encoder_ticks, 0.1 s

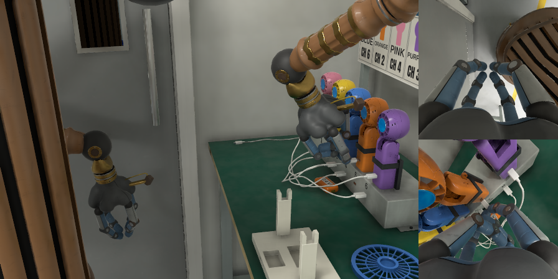R joints 24 92 -126 115 47 -77 -46, 652 -124 917, 47 -25 -84, -75 40 -53, 0, tips 0 35 115, 9 2 178, -1 -7 139, -7 2 176. L joints -34 -54 11 127 5 -66 137, 205 280 671, 16 0 -99, 34 -94 6, 16, tips 0 18 179, 18 0 178, 0 -18 179, -17 0 178. Torso joints 423. Base. Camera -193 -755 1386, 52 76 -38, 81 -58 -4
2325,3095,615,3354,2588,1170,1519,0,0,35,115,9,2,178,-1,-7,139,-7,2,176,1656,1436,2176,3494,2108,1301,3601,16,0,18,179,18,0,178,0,-18,179,-17,0,178,423,0,0,2048

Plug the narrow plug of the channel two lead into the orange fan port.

2324,3092,613,3350,2586,1171,1519,0,0,34,122,0,3,173,0,-13,130,1,1,171,1656,1436,2176,3494,2107,1301,3601,16,0,17,178,18,0,179,0,-18,179,-18,0,178,423,0,0,2048
